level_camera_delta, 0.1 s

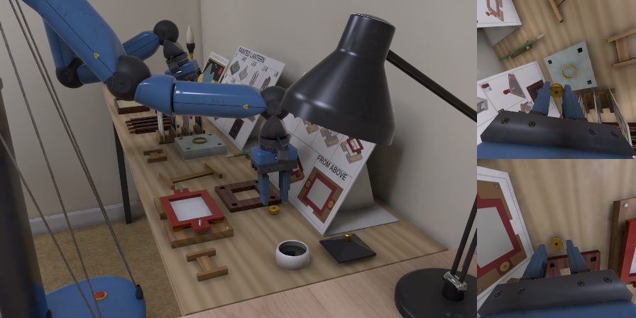R 70 496 992, 0 100 0, -94 0 -33, 39. L -142 383 1432, 34 94 -2, -91 34 23, 26. Base. Camera 541, -1 37 93, 100 3 0

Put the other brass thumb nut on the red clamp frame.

R500501500 L500500500500500500474
